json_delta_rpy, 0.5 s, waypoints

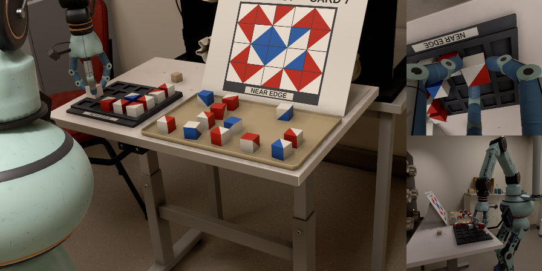R 419 260 795, 0 0 -100, 72 70 0, 34, tips 0 -25 146, 22 12 147, -22 13 146. Base. Camera -538 -780 1312, 72 52 -45, 55 -83 -9

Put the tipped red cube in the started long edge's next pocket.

{"arm": {"position": {"x": 0.5, "y": -0.6, "z": -28.0}, "rotation": {"roll": 0.5, "pitch": 1.0, "yaw": -0.5}, "grip": 0.14, "thumb": {"thumb_x": 0.0, "thumb_y": 4.7, "thumb_z": -1.7}, "index": {"index_x": -5.1, "index_y": -3.8, "index_z": -2.0}, "middle": {"middle_x": 4.0, "middle_y": -4.0, "middle_z": -2.0}}, "base": {"forward": -0.2, "left": 0.1, "turn_left": 0.0}}
